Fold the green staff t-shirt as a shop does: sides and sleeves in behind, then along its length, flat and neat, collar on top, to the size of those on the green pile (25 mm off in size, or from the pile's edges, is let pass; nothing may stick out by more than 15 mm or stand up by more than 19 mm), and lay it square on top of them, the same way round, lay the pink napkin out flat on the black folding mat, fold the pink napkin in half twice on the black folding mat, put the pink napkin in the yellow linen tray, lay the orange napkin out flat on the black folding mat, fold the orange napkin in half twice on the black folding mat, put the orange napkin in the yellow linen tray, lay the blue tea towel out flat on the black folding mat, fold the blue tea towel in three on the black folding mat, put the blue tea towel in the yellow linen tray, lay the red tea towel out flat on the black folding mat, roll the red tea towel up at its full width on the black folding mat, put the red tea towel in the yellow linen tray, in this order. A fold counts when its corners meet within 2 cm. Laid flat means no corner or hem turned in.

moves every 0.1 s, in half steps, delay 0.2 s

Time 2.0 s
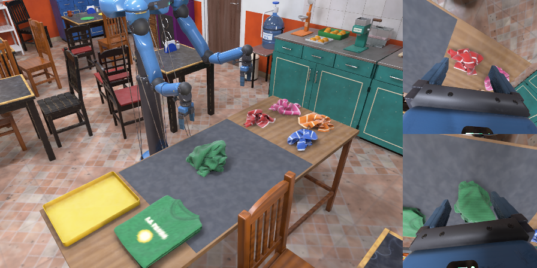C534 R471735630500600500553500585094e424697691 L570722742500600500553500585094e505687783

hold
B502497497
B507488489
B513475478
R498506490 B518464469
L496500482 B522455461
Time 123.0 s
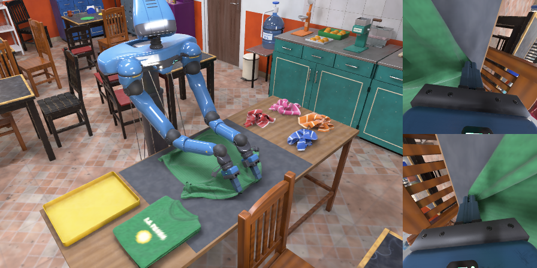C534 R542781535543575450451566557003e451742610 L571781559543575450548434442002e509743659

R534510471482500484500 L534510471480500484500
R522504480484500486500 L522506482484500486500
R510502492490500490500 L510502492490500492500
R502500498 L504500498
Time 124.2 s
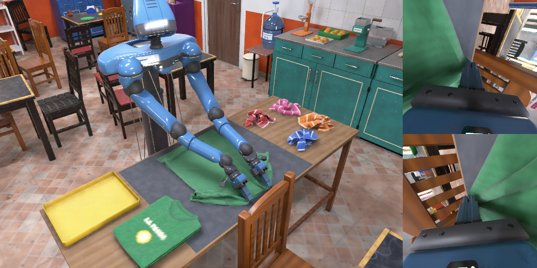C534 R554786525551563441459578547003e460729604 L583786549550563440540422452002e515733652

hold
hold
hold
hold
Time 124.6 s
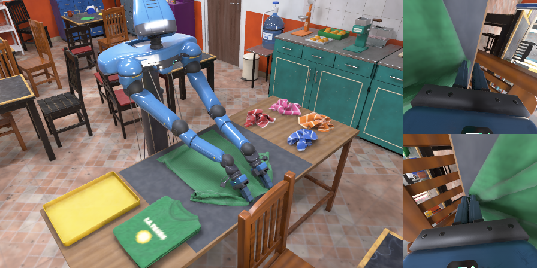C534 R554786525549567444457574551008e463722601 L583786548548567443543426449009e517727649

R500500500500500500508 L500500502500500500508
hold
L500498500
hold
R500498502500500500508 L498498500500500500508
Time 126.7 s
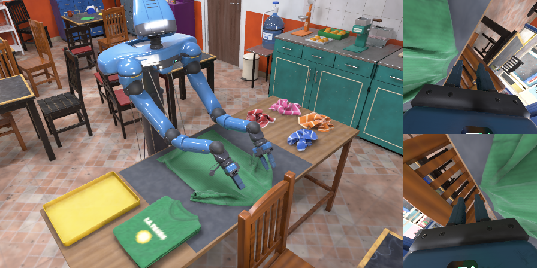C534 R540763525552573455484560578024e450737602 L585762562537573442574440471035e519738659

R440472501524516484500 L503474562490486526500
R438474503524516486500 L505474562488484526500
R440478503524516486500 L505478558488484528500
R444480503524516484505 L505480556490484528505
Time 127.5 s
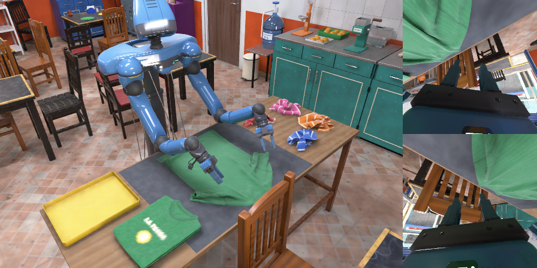C534 R515751527560574469515528595045e435747599 L587752587522574436596472500045e523747674

R480492500524516484500 L502492522488484526500
R488496500522514486500 L500494514490486526500
R494498500514508492500 L498496506494492516500
hold
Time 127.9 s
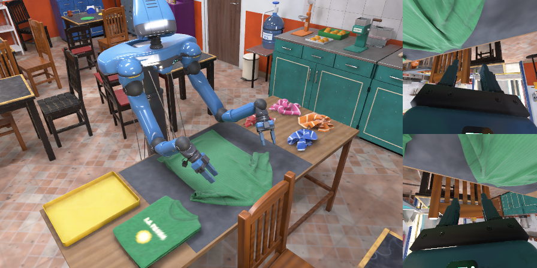C534 R508749527565572474530507595050e431749598 L587749595515571432599492514051e525748678

L500500500
R498500500500500500500
hold
hold
hold
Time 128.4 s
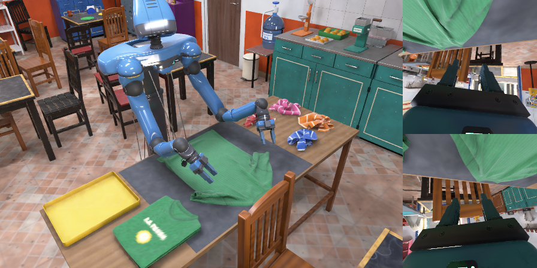C534 R507749527567571476533500594050e430749598 L587749595513571430598500518051e526748679

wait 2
R500496502 L500496500
R498486502e500488500 L500488500e500488500
R498474500e500474500 L500476500e500474500
R500464500e500464500 L498464502e500464500
R500454502e502458498 L498454502e502460500
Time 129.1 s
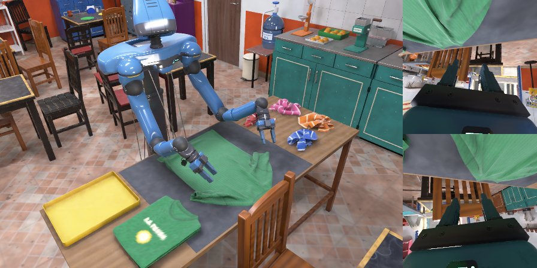C534 R507747527567571476533500594050e430748598 L587747595513571430598500518051e526747679

R500448502e502456496 L500446500e504456498
R500454500e502458498 L500452500e502458498
R500460500e500460500 L500460500e500460500
R500460500e500460500 L500460500e500460500
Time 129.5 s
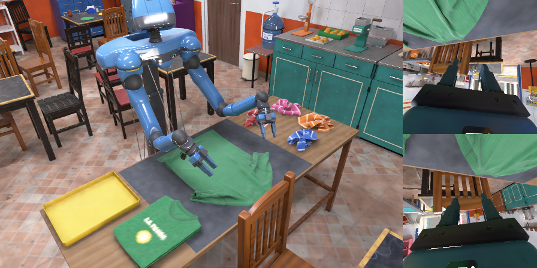C534 R507737527567571476533500594050e430739597 L587736595513571430598499518051e526738679

R498462500e498462500 L500462500e500462500
R498462500e500462500 L498462502e500462500
R500460500e500460500 L498460502e500462500
R500458500e500460500 L500458500e500460500
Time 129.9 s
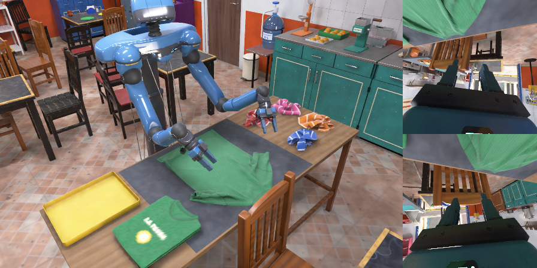C534 R507728527567571476533500594050e430730597 L587728595513571430598500518051e526730679

R500460500e500460500 L500460500e500460500
R500460500e500460500 L500460500e500460500
R500462502e500462500 L500462500e500460500
R500462502e500462502 L500462500e500462500
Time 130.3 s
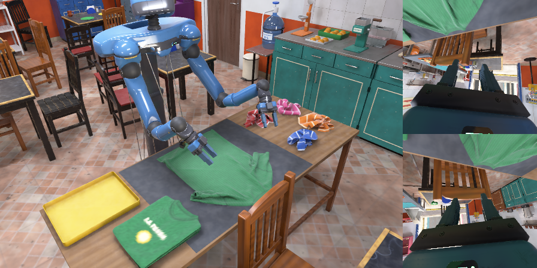C534 R507719527567571476533500594050e430722597 L587719595513571430598500518051e526721679

R500462500e500462500 L500462500e500462500
R500466500e498464502 L500466500e498464502
R498478500e496470504 L500478500e496470504
L498492502
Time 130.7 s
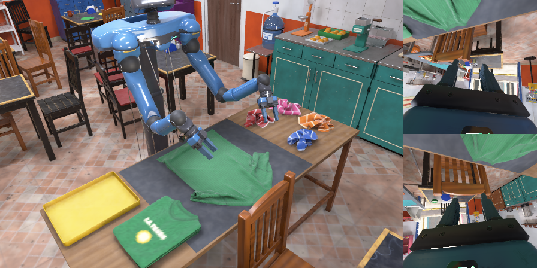C534 R507711527567571476533500594050e430713597 L587711595513571430598500518051e526712679

hold
R500498500
hold
hold
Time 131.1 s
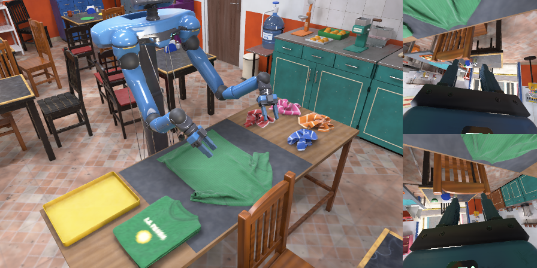C534 R507709527567571476533500594050e429709598 L587709595513571430598500518051e525708679

L500498500
R500506502e500508500 L500506500e500506500
R500522500e500522500 L500520500e500522500
R500538500e500536500 L500536500e500536500
R500548500e498544502 L500548500e498544502
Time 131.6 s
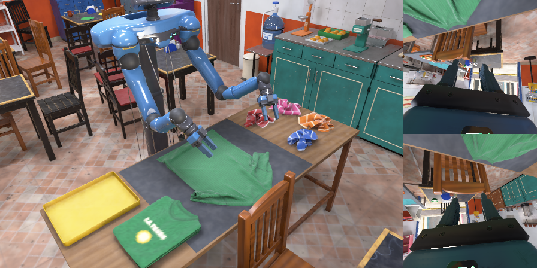C534 R507710527567571476533500594050e429710598 L587710595513571430598500518051e525709679

R500550500e498544502 L500550500e496546502
R500544500e498542502 L500546500e498544502
R500536500e500540500 L498538502e500540500
R500536500e500540500 L498536502e500540500
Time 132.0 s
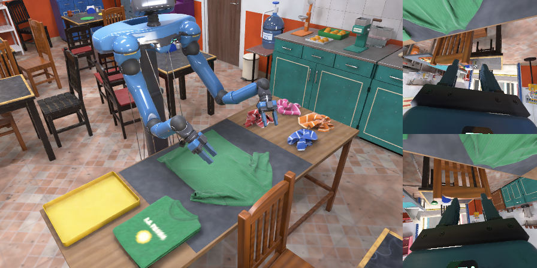C534 R507720527567571477533500594050e429719598 L587720595513571430598500518051e525718680

R500538500e500540500 L500538500e500540500
R500538500e500540500 L500538500e502538500
R500534500e500538498 L500534500e502538498
R498524502e502534496 L500524500e504534496
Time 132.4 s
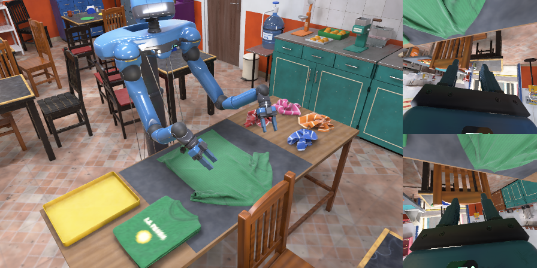C534 R507729527567571476533500594050e429728598 L587729595513571430598500518051e525727680

hold
R500500500
hold
hold
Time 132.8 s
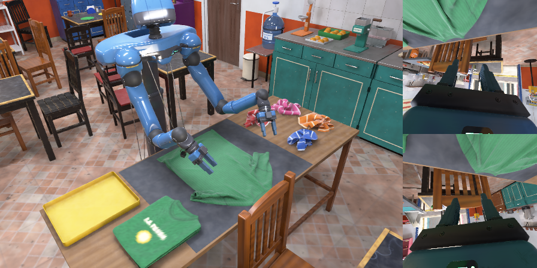C534 R507734527567571476533500594050e429735598 L587734595513571430598500518051e526734679

hold
R494506502504508506500 L502508506508492504500
R486512502510514514500 L504516514514486508500
R478520504512516516500 L506524522516484508500
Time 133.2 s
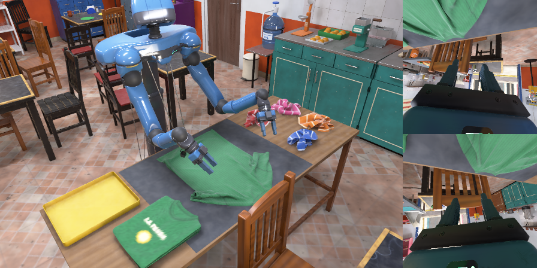C534 R507734527567571476533500594050e430734598 L587734595513571430598500518051e526733679

R472530506510516516500 L508532530518484508500
R466538505510516516500 L509540536518484508500
R460544505512516516494 L509544542518482508494
R456548507512518516500 L509550548518482508500
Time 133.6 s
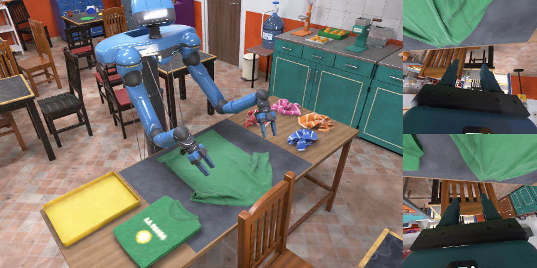C534 R502739528555579475544498590050e431734598 L588739600516579441596503529051e525733678

R454550507510518516500 L511552552518484508500
R454550509510516516504 L511552552518484508500
R456548509510516516500 L511552550518484508500
R456546509510516516500 L511552546516484508500
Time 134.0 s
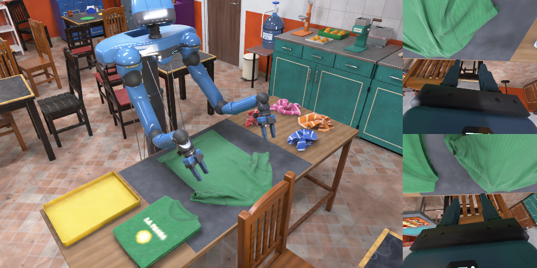C534 R493749529542587475556496583044e428737601 L591750610517587454591504542045e524735681

R458544509512516516500 L509548542516482508500
R462538509512516516500 L507542538518482508500
R468530507510516516500 L505536532518484508500
R476522506510518516500 L504524524518484508500
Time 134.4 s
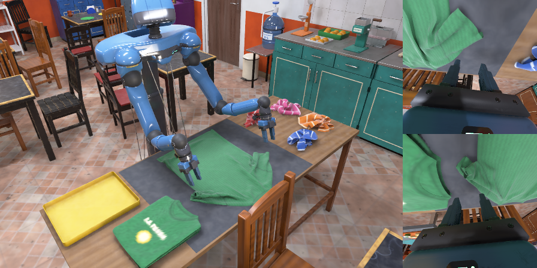C534 R483760531528593479566497575044e426740604 L593762620516593468584504554045e524737683

R484514504510516514500 L502514518516484506500
R492506502506510508500 L500506510510490504500
R498502502
hold
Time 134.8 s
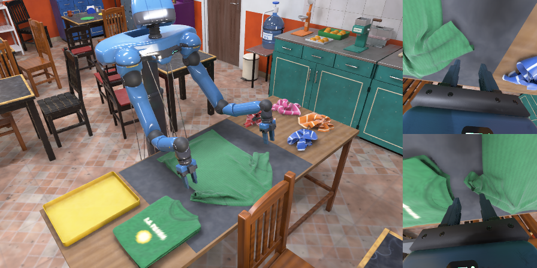C534 R478765533515597483575500566044e427739603 L594768626514597483577501564045e525735682

hold
R498500500504512500500 L500500500500492502500
R498502500506524500500 L500500500502482504504
R498504498506530500500 L498502500502478506500
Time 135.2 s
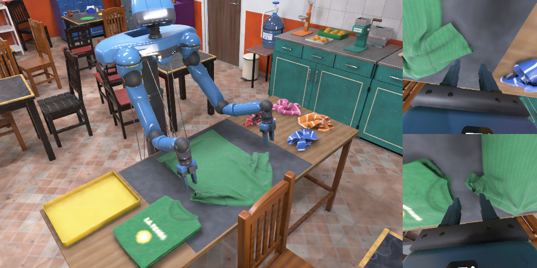C534 R478765533514598484576500564044e427739603 L594768627513598484576500565045e525735682

R500506498506530500500 L494506500502478506500
R500508498506530500500 L492508500502480506500
R498510498506530500500 L492506500502480506500
R498512498506530498500 L490508500500478508500
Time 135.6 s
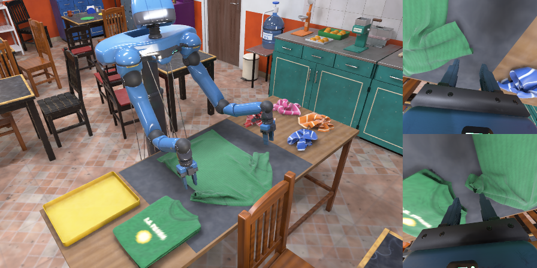C534 R477766533510598486588497547044e428738602 L593769626512599488565502576049e526734681

R498512498506530498500 L490510500500478506500
R498514498508530500500 L490512498502480506500
R498514496508528500500 L488514496502480506500
R498516496506528500500 L488514498502478506500
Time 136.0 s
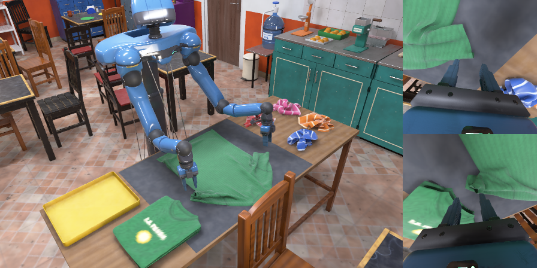C534 R477769532508599489597495525044e429737601 L592771626509599490551504586049e526734680

R498518498506530500500 L488516500502478506500
R500518498506530498500 L490516500502480506500
R500518498506530498500 L492516498500480506500
R498520498506530500500 L494516498500478506500
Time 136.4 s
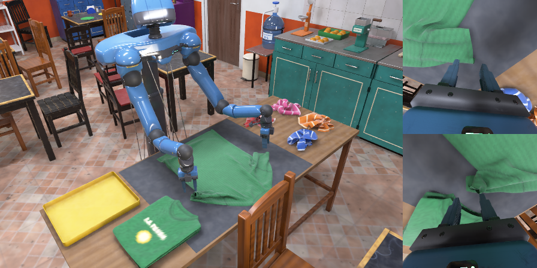C534 R477773531506600493600494502044e429735599 L589774626505600493537505593049e525733679

R498522498506530500503 L494518500502478506500
R500522498506528500500 L494518502502480506500
R500522500506526500500 L496520502502480506500
R498528502504518500500 L498526502500488504500
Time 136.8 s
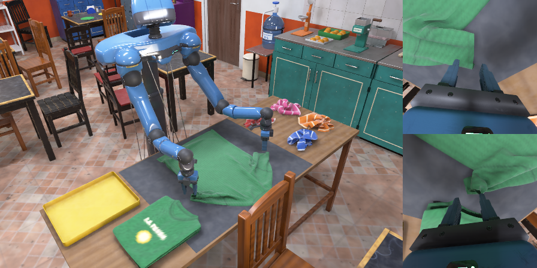C534 R476778531505600496598494479044e429734598 L587778626502600494520505598049e525733679

R498534500500506500495 L500532500
R498540500 L500538500500500500500
R500540502 L500540500
R500532502 L500534500
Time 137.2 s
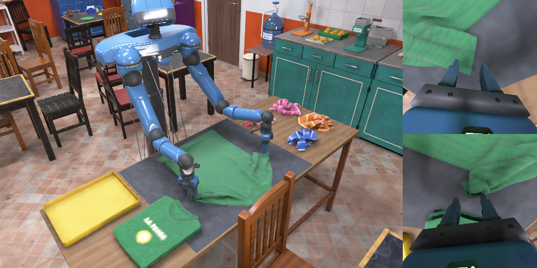C534 R476784531504600498594495466047e429734598 L587784626499600495511505599049e526733679

R500522502 L500524500
R500512502
L498510502
R500512500502500502494 L498510500502500502493
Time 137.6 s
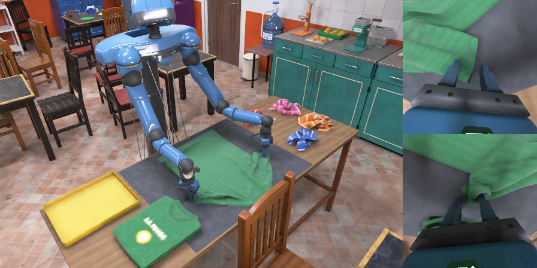C534 R476790531505600498594495467042e429735598 L587791625499600495511505599049e525733679

hold
hold
L500510502500500500500
R496512502500500502493 L500510502502500500492
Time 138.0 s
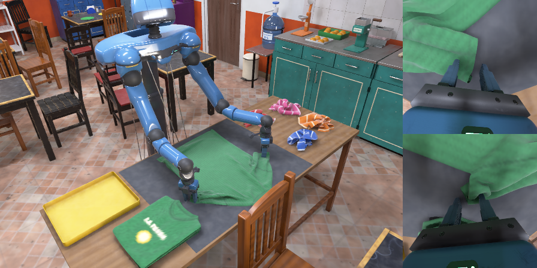C534 R477790531506600498594494467038e429735598 L587791626499600495511506599044e526733679

hold
R496512502502500504500
hold
R498512502502500504492 L498510502502500502490
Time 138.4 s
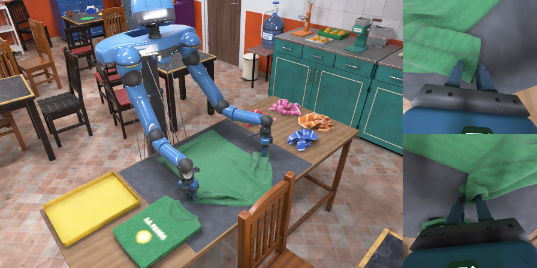C534 R477790531507600497594493467030e429735599 L587791626500600494511506599034e525733679

L498510502502500502490
R496512502 L500510504502500502503
hold
R496512502500500504493 L498510502502498502495
